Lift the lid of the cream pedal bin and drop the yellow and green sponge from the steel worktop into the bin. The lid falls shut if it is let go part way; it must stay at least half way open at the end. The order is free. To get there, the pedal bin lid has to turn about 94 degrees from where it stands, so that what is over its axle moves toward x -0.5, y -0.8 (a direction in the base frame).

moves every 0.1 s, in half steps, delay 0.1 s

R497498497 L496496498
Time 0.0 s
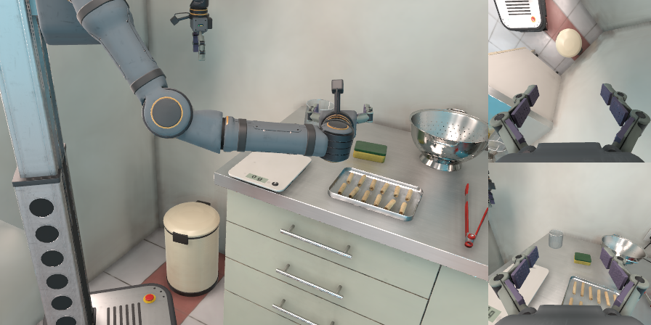C530 R562601498525507597596487476106e466587444 L462618653500600500474500597106e383539647

R489498485 L497512506503494497500
R477498464 L499536517505484493500
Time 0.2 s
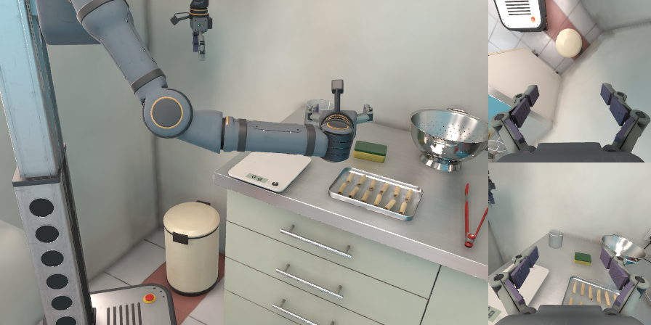C530 R561601498525507597596487476106e466587443 L462617653500600500474500597106e383540647

R465498442 L502564528506472489500
R457498430 L504580537508464485496
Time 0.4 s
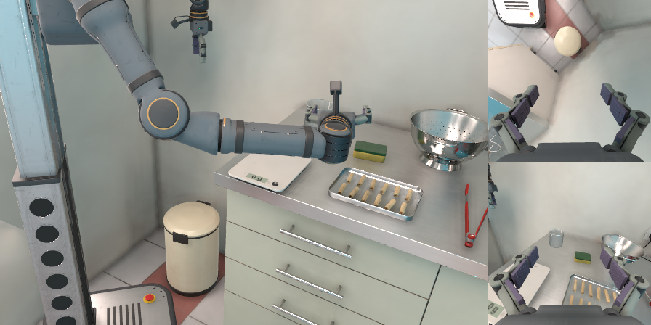C530 R560601494525507596596487476106e465587442 L463622655502600501469499595106e382544646

R455498428 L506590541509460483500
R455498428 L505594544512458483500
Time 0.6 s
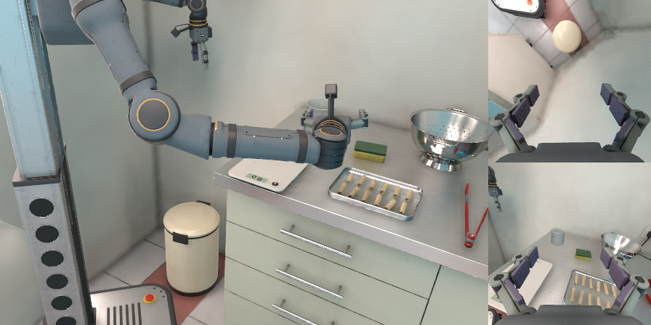C530 R556601488526508596596487476106e461586436 L463629659506600504458499591103e381553643

R457500428 L504594543510458485500
R459500429 L504590543512456486500
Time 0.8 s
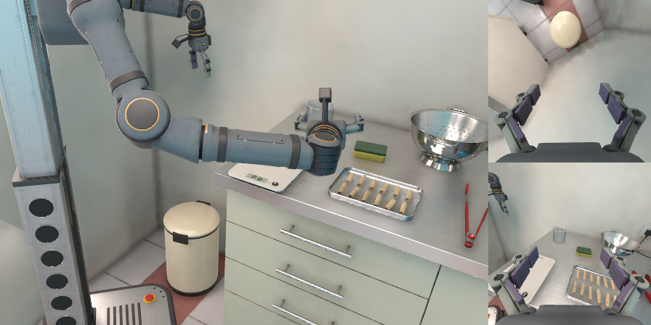C530 R552601482526508596596487475106e458585431 L464638663510599507447499585102e381562640

R457498428 L500588541510456488500
R457498428 L499584540510454488496
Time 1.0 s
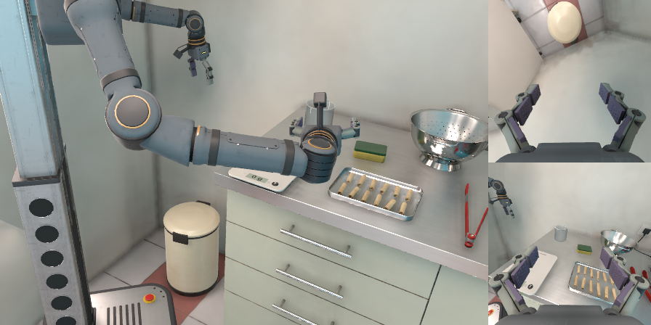C530 R548601475526508596596487475106e455582426 L464646667512599512436499577102e381570635

R456498429 L494582535510454490500
R456498429 L493580531510454490492
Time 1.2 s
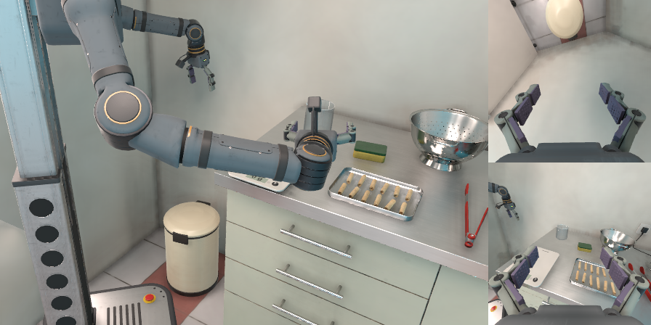C530 R545601469526508596596487475106e452579421 L464654670514598516426500567102e383576631

R457498433 L493576525510456493500
R461498435 L492570521509456495500
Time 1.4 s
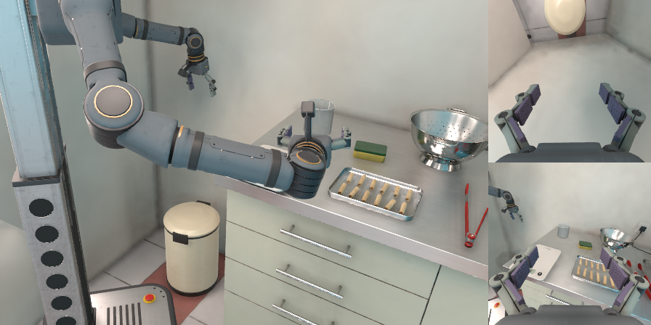C530 R541601462526508596596487476106e449576416 L464661673513597520417500556102e386581627

R471500454 L494558514507458496500
R483498475 L493542507506464497500
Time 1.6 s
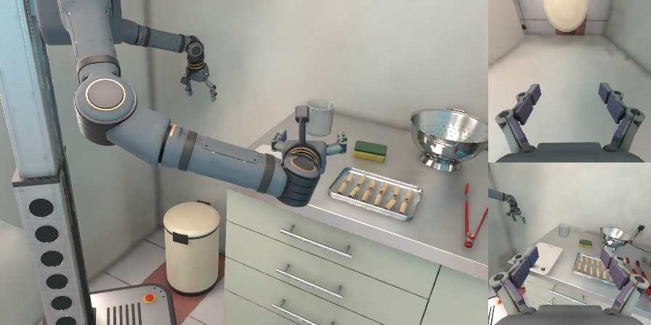C530 R538601457526507596596487475106e447573413 L463667675512596524410500544098e389585624

L494526503504476499500
hold
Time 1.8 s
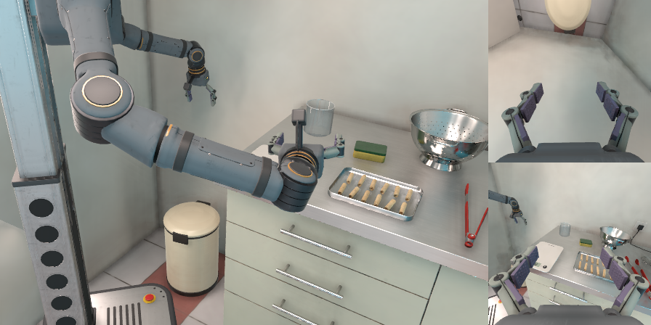C530 R537601455526507596596487476106e446571411 L463671675509596526406500534094e392588621

R497498500
hold
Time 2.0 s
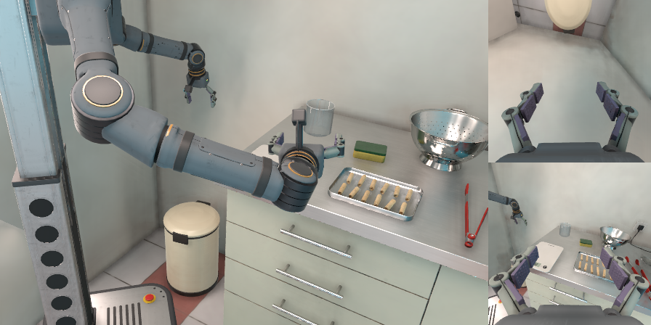C530 R537601455525507596596487476106e446571411 L462672675509596527405500531094e393588620

hold
hold
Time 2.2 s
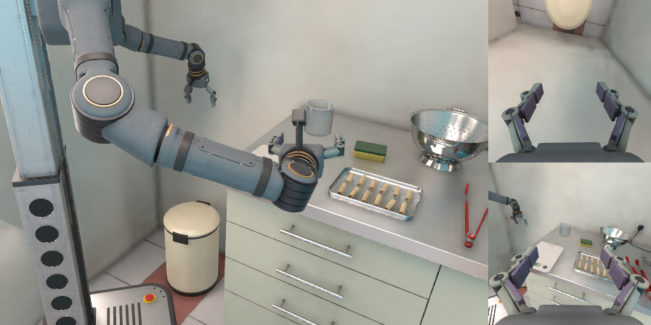C530 R537601455525507596596487476106e446571411 L462672675509596527405500531094e393588620

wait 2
R496496501
L496496501
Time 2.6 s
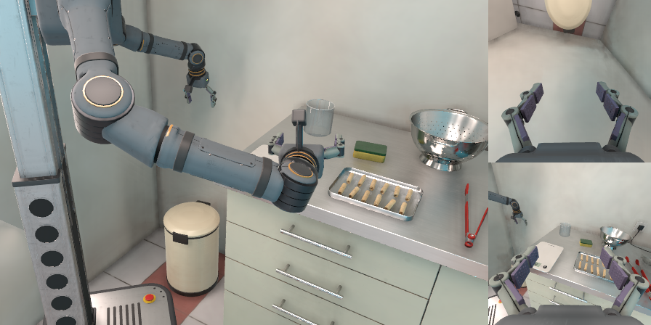C530 R537601455525507597596487476106e446571411 L462672675509596527405500531094e393588620

R494496500
hold
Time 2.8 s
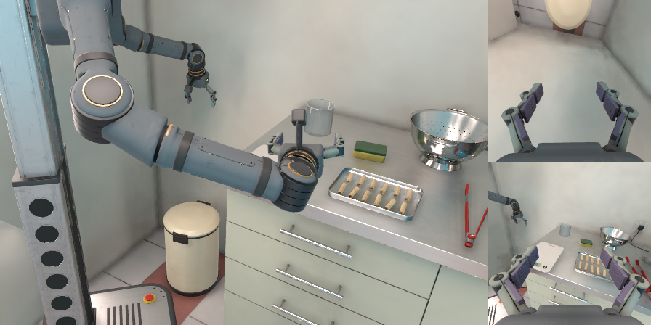C530 R537601455525507597596487476106e446571411 L462672675509596527405500531094e392588620

hold
hold
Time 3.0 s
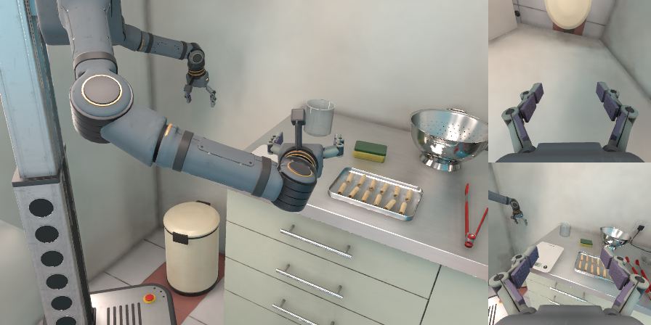C530 R536601455525507597596487476106e446571411 L462672675509596527405500531094e392588620

R497500500 L499500499
R497504500e503510503 L499506499e504508499
R497514500e503518503 L499514499e504518499
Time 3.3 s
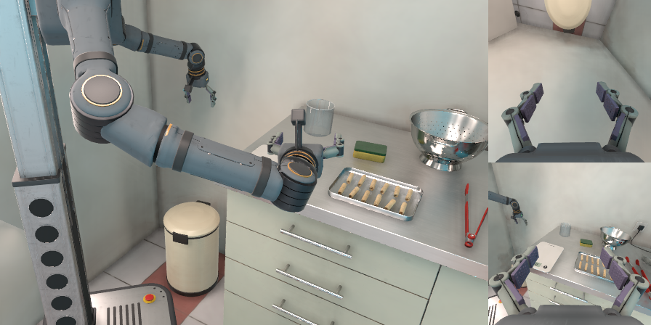C530 R536601455525507597596487476106e446571411 L462672675509596527405500531094e392588620

R497526500e501532501 L499526501e503530500
R497538500e501542501 L499538501e503542500
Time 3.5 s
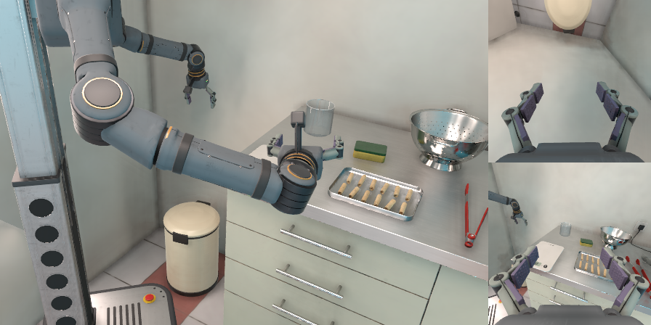C530 R536603455525507597596487476106e446572411 L462674675509596527405500531094e392589620

R497550500e501552504 L499550501e504550499
R497558500e503560509 L499560499e509554495
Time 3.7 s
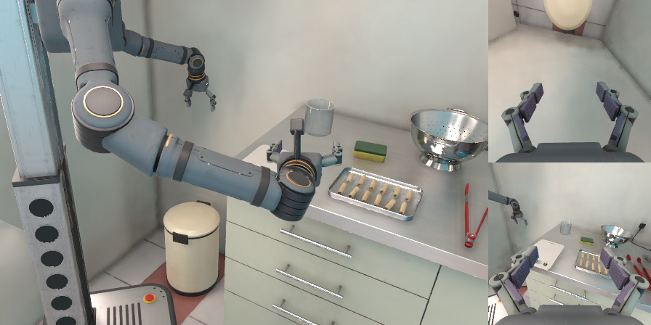C530 R536607455525507597596487476106e446575411 L462678676509596527405500531094e393593620

R497556500e504558507 L499556499e507554496
R499554501e503556506 L497554500e506552497
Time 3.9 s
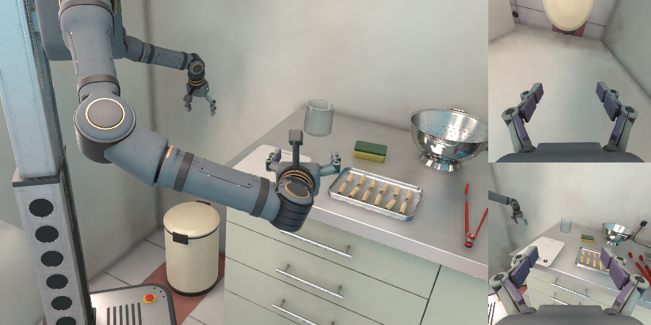C530 R536612455525507597596487476106e446580411 L462683675509596527405500531094e393597620

R499550501e503554503 L499548501e503550500
R497546500e501552501 L497546500e501550501
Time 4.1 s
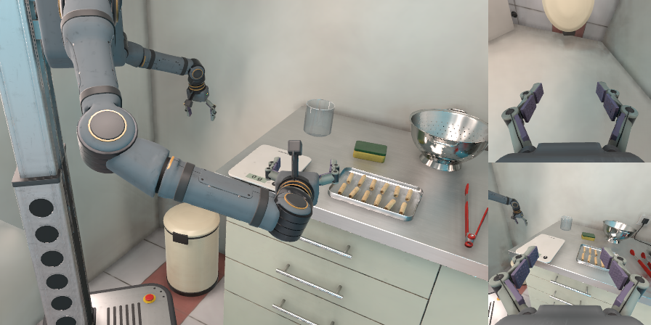C530 R536617455525507597596487476106e446585412 L462688675509596527405500531094e393602620

R497546500e501550501 L499546499e503550500
R497544500e500548500 L497546500e500548500
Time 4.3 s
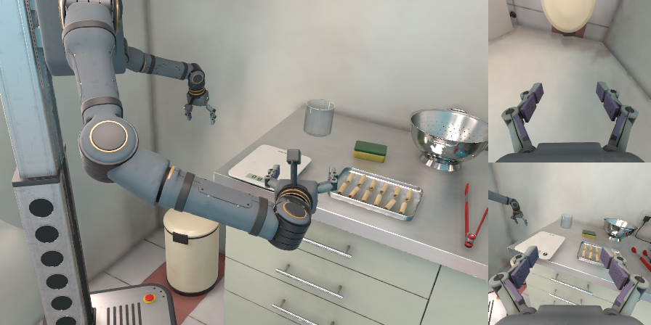C530 R536622455525507597596487476106e446590412 L462692675509596527405500531094e393607620

R497548500e501550501 L497548500e503550500
R497544500e500550500 L499546501e501550501
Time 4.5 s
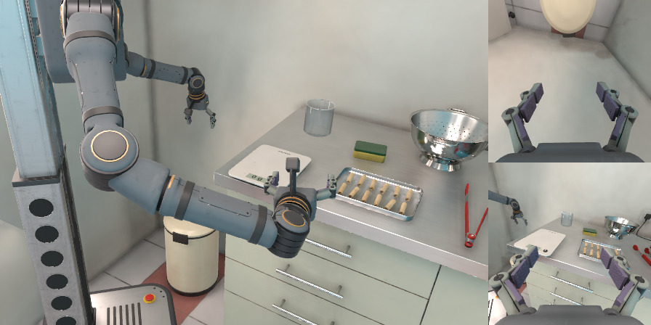C530 R536626455525507597596487476106e446594412 L462697675509596527405500531094e393611620

R497546500e501552501 L499548501e503550500
R497548500e503552503 L497548500e503550500
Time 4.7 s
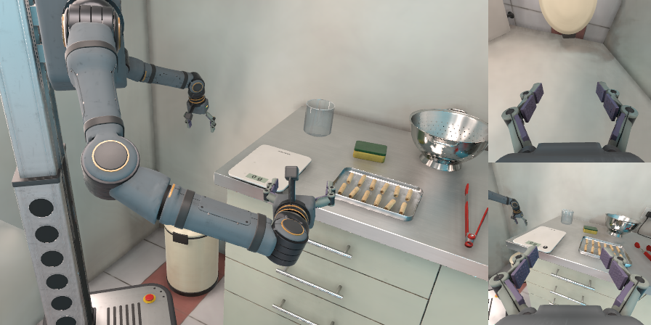C530 R536631455525507597596487476106e446599412 L462701675509596527405500531094e393615620

R497546500e503550503 L499546499e501550499
R499546499e501550501 L499546499e501550499
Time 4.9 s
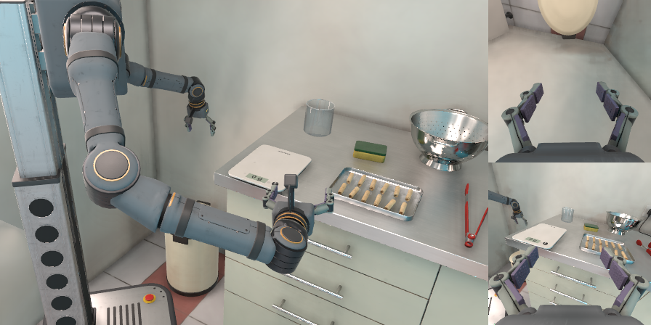C530 R536635455525507597596487476106e446603412 L462706676509596527405500531094e393620620

R499546499e501552501 L500548500e503550500
R497548500e501552501 L497548500e503550500
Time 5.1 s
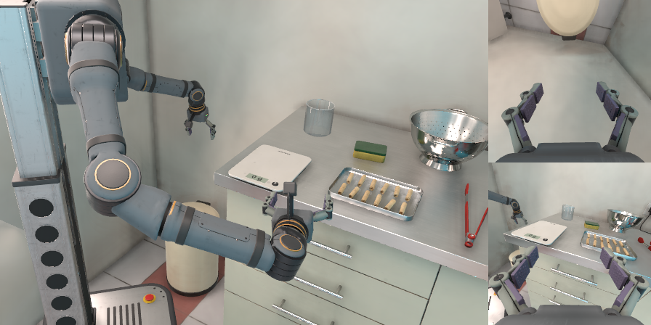C530 R536639455525507597596487476106e446607412 L462710675509596527405500531094e393624620

R499546501e501550501 L499546501e503550500
R499546501e501550501 L497546500e500548500
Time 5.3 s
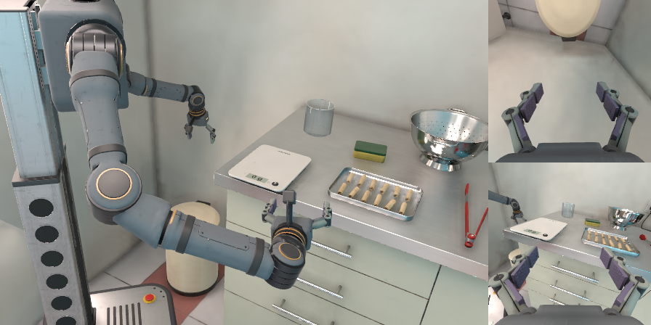C530 R536644455525507597596487476106e446612412 L462715675509596527405500531094e393629620

R497546500e501550501 L497546500e503550500
R497544500e500548500 L499544499e500548500
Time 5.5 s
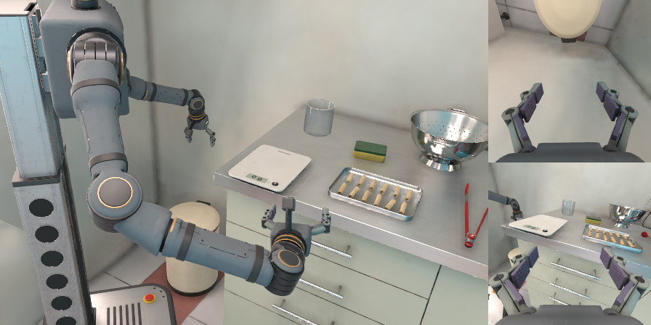C530 R537648455525507597596487476106e446616412 L462719675509596527405500531094e393633620

R497536500e499542496 L500538500e497546503
R497526500e499534493 L500528500e496538504
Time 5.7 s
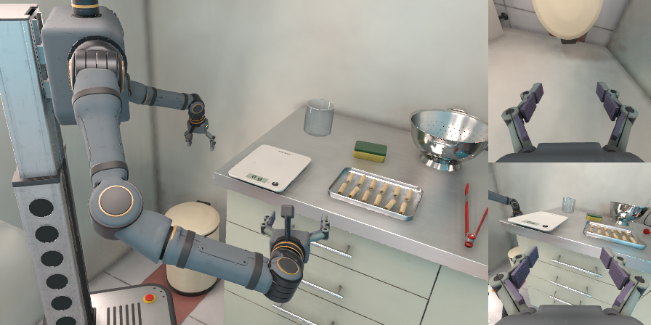C530 R536652455525507597596487476106e446621412 L462723675509596527405500531094e393637620

R497514500
hold
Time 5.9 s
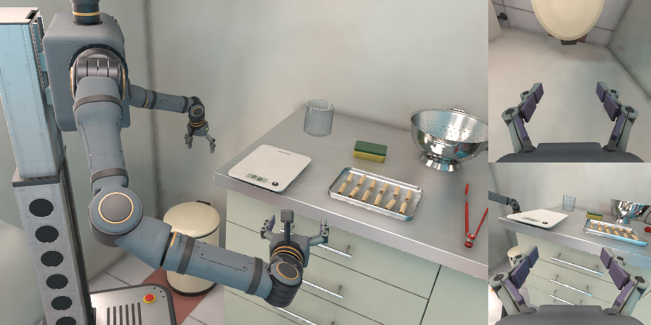C530 R536655455525507597596487476106e446624411 L462726675509596527405500531094e393641620

L497500500
hold
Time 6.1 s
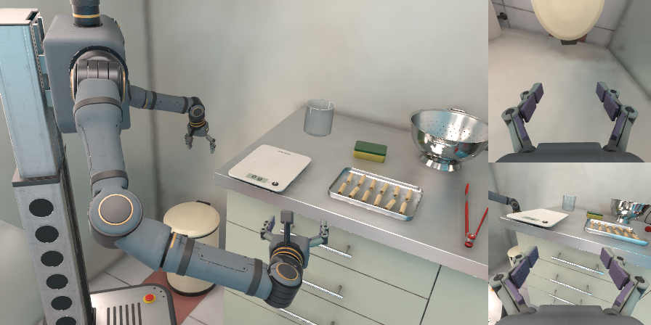C530 R536655455525507597596487476106e446625411 L462726676509596527405500531094e392642620

hold
hold
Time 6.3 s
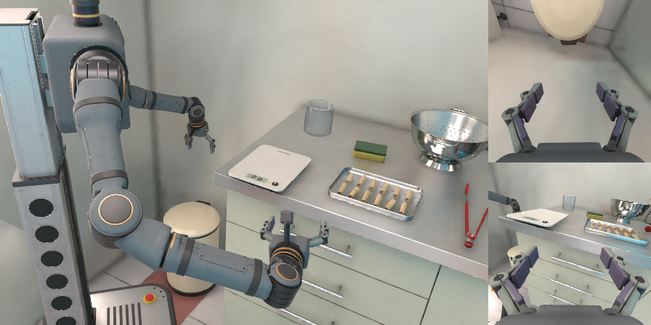C530 R536655455525507597596487476106e446625411 L462726676509596527405500531094e392642620

hold
R497502500 L499502499
R497510500e501514501 L499510499e503514500
R497522500e501526501 L500522500e503526500
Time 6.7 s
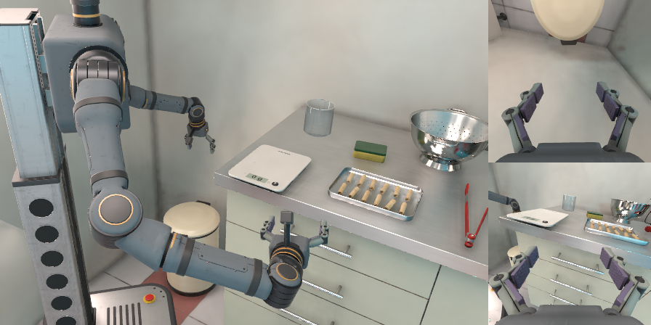C530 R536655455525507597596487476106e446625411 L462726675509596527405500531094e392642620

R499534499e500540500 L500536500e501540501
R499544499e501548501 L499546501e503548500
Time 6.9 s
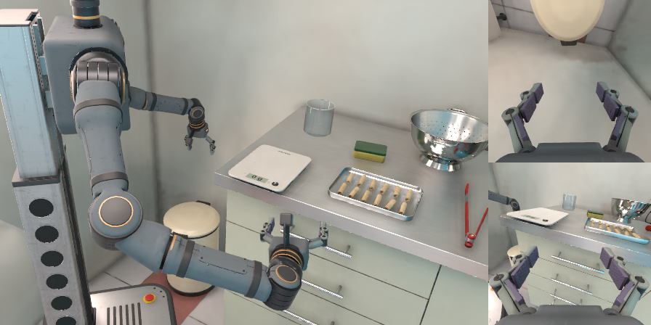C530 R536657455525507597596487476106e446627411 L462728675509596527405500531094e393644620

R497556500e503558506 L497556500e506554497
R497560500e503560509 L497558500e507554496
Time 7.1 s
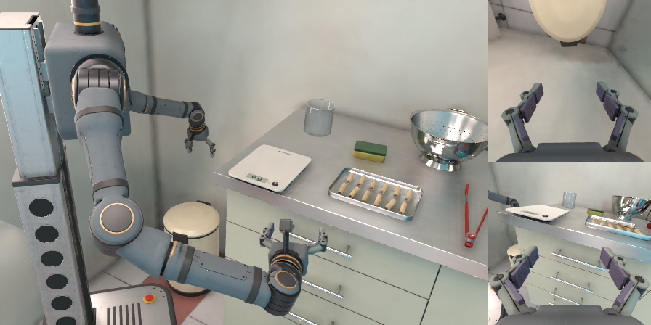C530 R536661455525507597596487476106e446631411 L462732675509596527405500531094e393648620

R499556501e503558506 L500554500e506552497
R500552500e503556506 L499552501e504552499
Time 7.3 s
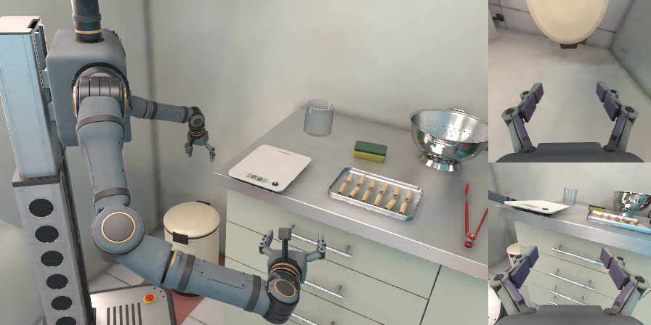C530 R536667455525507597596487476106e446636412 L462737675509596527405500531094e393653620

R499550501e501554501 L499552501e504552499
R497550500e501554501 L497552500e503552497
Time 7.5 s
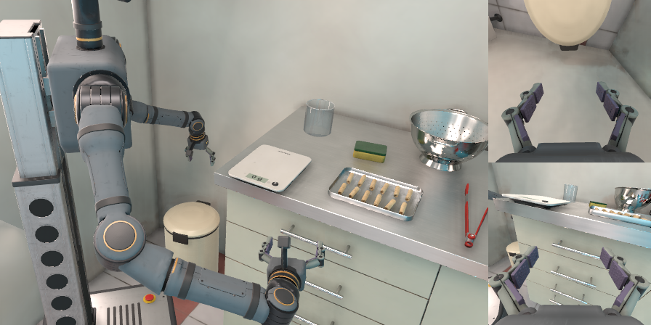C530 R536671455525507597596487476106e446641412 L462742675509596527405500531094e393657620

R497546500e500550500 L499548499e501550499
R497544500e500548500 L499544499e500548500
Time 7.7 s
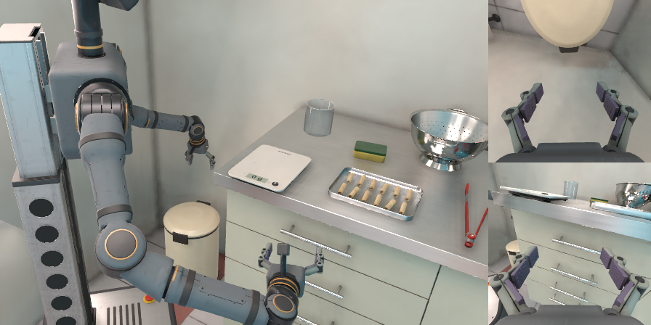C530 R536676455525507597596487476106e446646412 L462747676509596527405500531094e394662620

R497546500e501550501 L499546499e501548499
R497546500e501550501 L499546501e503548500
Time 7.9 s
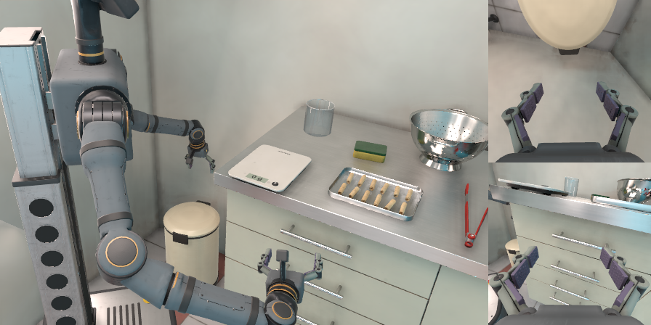C530 R536680455525507597596487476106e446650412 L462751675509596527405500531094e393666620

R499544499e501548501 L499546501e501548501
R500544500e501548501 L500544500e500548500
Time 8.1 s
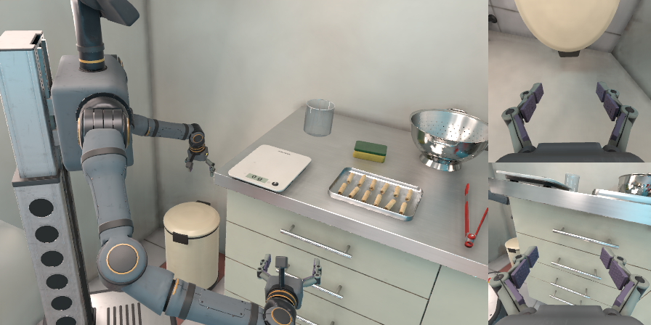C530 R536685455525507597596487476106e446654412 L462756675509596527405500531094e394671619

R497546500e501550501 L499546499e500550500
R497548500e501552501 L499548499e501550499
